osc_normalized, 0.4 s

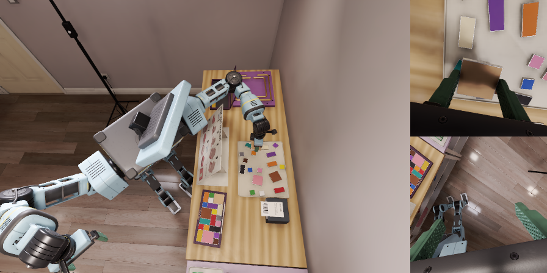R 358 -398 530, 0 0 -100, 0 -100 0, 110. L 376 492 98, 1 -1 -100, 63 -78 1, 58. Base. Camera 690 -109 1310, -41 30 -86, 69 72 -7

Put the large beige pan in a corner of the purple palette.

[0.000, 0.000, 0.000, 0.000, 0.000, 0.000, -1.00, -0.426, 0.263, 0.315, 0.007, -0.002, 0.013, 0.03, 0.000, 0.000, 0.000]
